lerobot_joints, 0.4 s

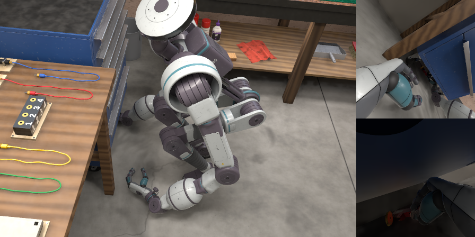R joints 33 14 5 61 31 43 41, 620 -472 45, 92 11 -38, 31 -79 52, 3, tips 20 42 153, 30 56 149, 5 75 155. L joints 20 13 -10 78 120 -59 -37, 372 37 82, -17 -99 -1, -97 16 17, 34, tips 21 -31 153, 30 -85 155, 6 -85 155. Torso joints 30. Base. Camera 506 1203 1734, -20 -67 -72, -98 21 7
{"right_j1.pos": 32.6, "right_j2.pos": 13.7, "right_j3.pos": 5.1, "right_j4.pos": 60.8, "right_j5.pos": 31.4, "right_j6.pos": 43.2, "right_j7.pos": 41.0, "right_grip.pos": 3, "right_thumb_x.pos": 20.4, "right_thumb_y.pos": 42.1, "right_thumb_z.pos": 153.1, "right_index_x.pos": 29.8, "right_index_y.pos": 56.3, "right_index_z.pos": 149.4, "right_middle_x.pos": 5.2, "right_middle_y.pos": 75.4, "right_middle_z.pos": 155.0, "left_j1.pos": 20.2, "left_j2.pos": 13.2, "left_j3.pos": -9.6, "left_j4.pos": 78.3, "left_j5.pos": 119.5, "left_j6.pos": -59.4, "left_j7.pos": -36.9, "left_grip.pos": 28, "left_thumb_x.pos": 21.2, "left_thumb_y.pos": -31.2, "left_thumb_z.pos": 153.1, "left_index_x.pos": 30.1, "left_index_y.pos": -85.2, "left_index_z.pos": 154.8, "left_middle_x.pos": 5.6, "left_middle_y.pos": -85.1, "left_middle_z.pos": 154.9, "t1.pos": 30.3, "forward.pos": 0.0, "left.pos": 0.0, "turn_left.pos": 0.0}

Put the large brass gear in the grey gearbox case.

{"right_j1.pos": 31.4, "right_j2.pos": 13.3, "right_j3.pos": 5.2, "right_j4.pos": 62.1, "right_j5.pos": 31.6, "right_j6.pos": 42.8, "right_j7.pos": 40.7, "right_grip.pos": 0, "right_thumb_x.pos": 18.1, "right_thumb_y.pos": 61.9, "right_thumb_z.pos": 146.1, "right_index_x.pos": 29.7, "right_index_y.pos": 54.8, "right_index_z.pos": 148.7, "right_middle_x.pos": 6.8, "right_middle_y.pos": 56.0, "right_middle_z.pos": 145.4, "left_j1.pos": 20.2, "left_j2.pos": 13.2, "left_j3.pos": -9.6, "left_j4.pos": 78.3, "left_j5.pos": 119.5, "left_j6.pos": -59.4, "left_j7.pos": -36.9, "left_grip.pos": 28, "left_thumb_x.pos": 21.2, "left_thumb_y.pos": -31.2, "left_thumb_z.pos": 153.1, "left_index_x.pos": 30.1, "left_index_y.pos": -85.2, "left_index_z.pos": 154.8, "left_middle_x.pos": 5.6, "left_middle_y.pos": -85.1, "left_middle_z.pos": 154.9, "t1.pos": 30.3, "forward.pos": 0.1, "left.pos": 0.1, "turn_left.pos": 0.0}
